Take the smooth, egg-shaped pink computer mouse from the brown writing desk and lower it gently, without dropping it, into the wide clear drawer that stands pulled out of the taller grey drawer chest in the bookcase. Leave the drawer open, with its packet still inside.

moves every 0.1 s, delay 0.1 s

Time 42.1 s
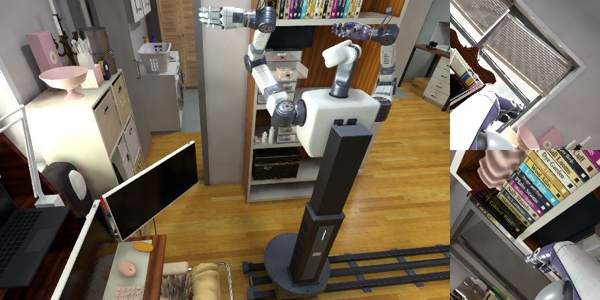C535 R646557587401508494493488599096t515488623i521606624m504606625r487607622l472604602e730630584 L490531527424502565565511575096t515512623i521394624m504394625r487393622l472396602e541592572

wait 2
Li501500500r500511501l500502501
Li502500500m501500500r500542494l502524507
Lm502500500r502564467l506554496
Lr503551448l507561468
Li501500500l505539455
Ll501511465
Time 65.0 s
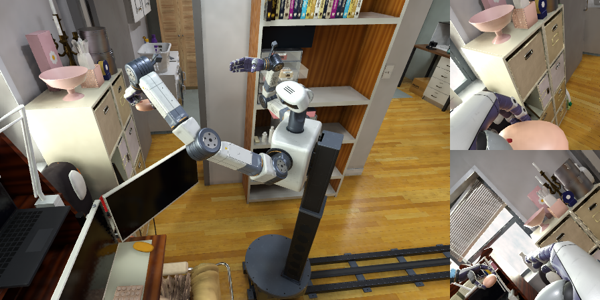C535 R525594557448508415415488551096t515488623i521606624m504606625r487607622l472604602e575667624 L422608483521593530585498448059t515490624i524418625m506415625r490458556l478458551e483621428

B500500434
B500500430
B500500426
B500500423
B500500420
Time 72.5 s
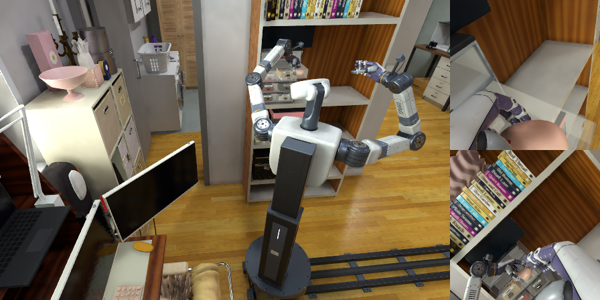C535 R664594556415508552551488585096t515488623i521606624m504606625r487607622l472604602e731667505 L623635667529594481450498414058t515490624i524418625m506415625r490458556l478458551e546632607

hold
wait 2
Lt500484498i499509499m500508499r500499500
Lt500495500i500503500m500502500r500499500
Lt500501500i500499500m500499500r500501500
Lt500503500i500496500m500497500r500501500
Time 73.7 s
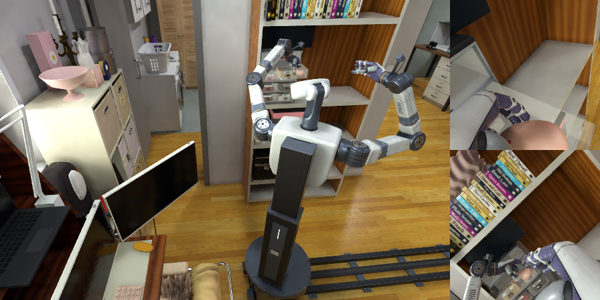C535 R664594556415508552551488585096t515488623i521606624m504606625r487607622l472604602e731667505 L624634667529594481450498414069t515495624i524412625m506410625r490458557l478459551e546632607

Lr500501506
L500499500l500500502
L501493499r500501504l500500502
L501486499r500500502
L500479498r500500502
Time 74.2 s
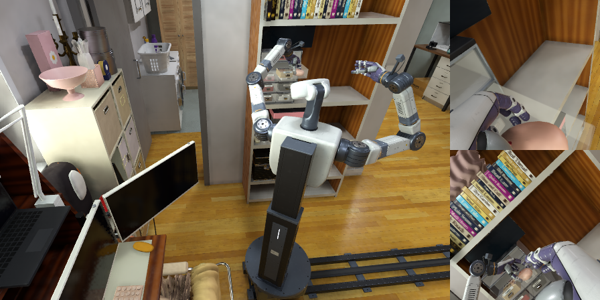C535 R664594556415508552551488585096t515488623i521606624m504606625r487607622l472604602e731667505 L624633667529594481450498414069t515495624i524411625m506411625r490460564l478460557e547632607

L499473497l500500502
L499465495
L499459491t500502500i500498500m500498500
L499458481l501500501
L499463471t500506500i500493500m500494500
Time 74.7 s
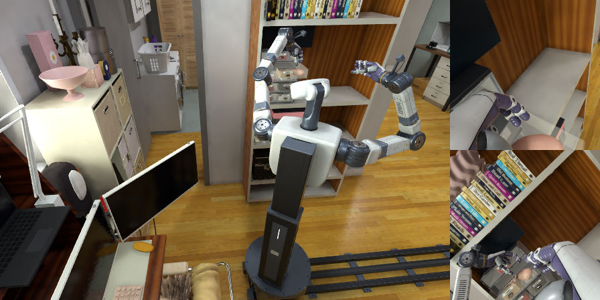C535 R664594556415508552551488585096t515488623i521606624m504606625r487607622l472604602e731667505 L623616664529594481450498414071t515496624i524411625m506410625r490459566l478461559e556623602

L498475460t500506500m500494500e478488493
L496488453t500503500i500497500m500497500e462496497
L493496449t500507500i500493500m500493500
L494496447t500503500i500497500m500497500
L496496450t500508499i500495500m500491500
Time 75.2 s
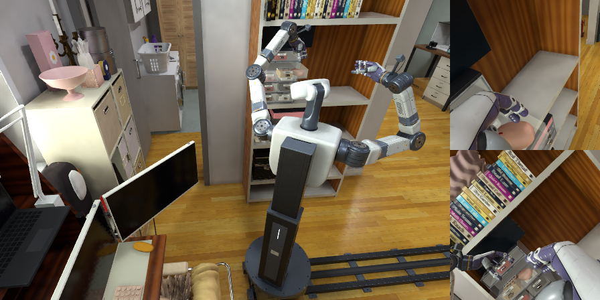C535 R664594556415508552551488585096t515488623i521606624m504606625r487607622l472604602e731667505 L622607642529594481450498413088t515505624i524401625m506402626r490459566l479461560e546618599

L498497456t500504500i500497500m500496500
L499498467t500506499i500496500m500494500
L498498477i500496499
L499499488
L499500496
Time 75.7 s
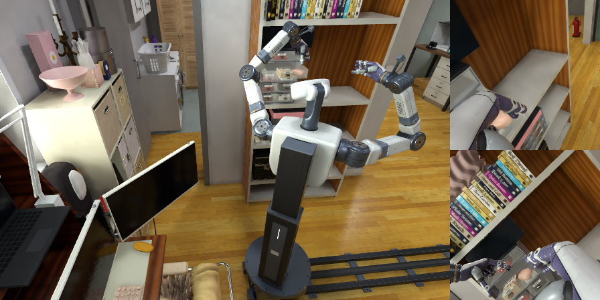C535 R664594556415508552551488585096t515488623i521606624m504606625r487607622l472604602e731667505 L621606624529594481450498413096t515512623i524396625m506394626r490459566l479461560e537618597

hold
hold
hold
hold
hold
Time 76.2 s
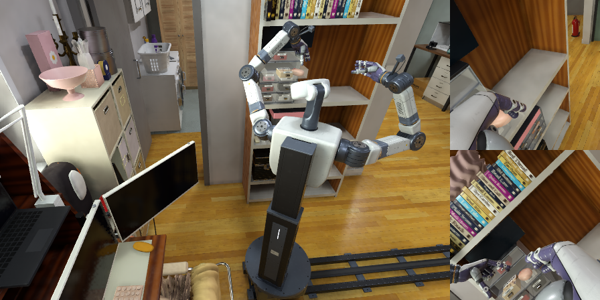C535 R664594556415508552551488585096t515488623i521606624m504606625r487607622l472604602e731667505 L621606624529594481450498414096t515512623i524394624m506394626r490459566l479461560e537618597

hold
hold
hold
hold
hold
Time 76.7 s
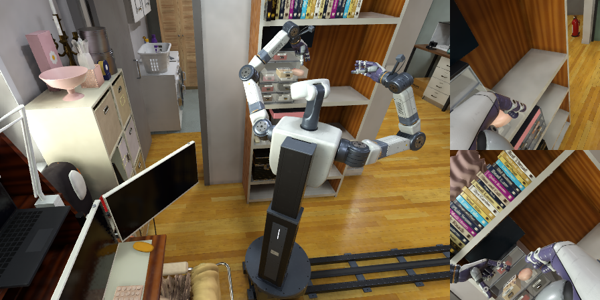C535 R664594556415508552551488585096t515488623i521606624m504606625r487607622l472604602e731667505 L621606624529594481450498414096t515512623i524394624m506394626r490459566l479461560e537618597

done
